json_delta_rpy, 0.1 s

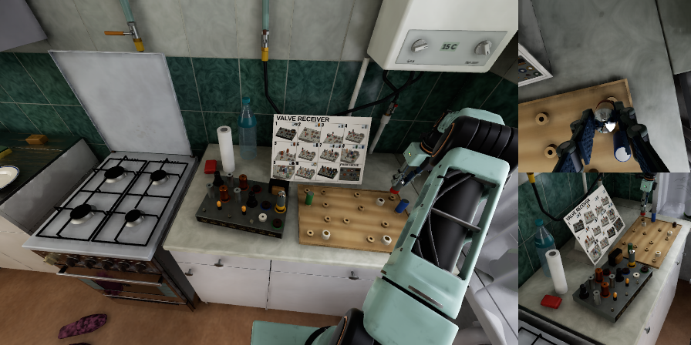R 625 -357 120, 15 0 -99, 2 -100 0, 29. Base. Camera 2 143 713, 72 7 -69, 10 -100 0

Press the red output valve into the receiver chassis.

{"arm": {"position": {"x": -1.5, "y": 23.1, "z": 7.4}, "rotation": {"roll": 0.2, "pitch": 0.2, "yaw": 1.6}, "grip": 0.00}}
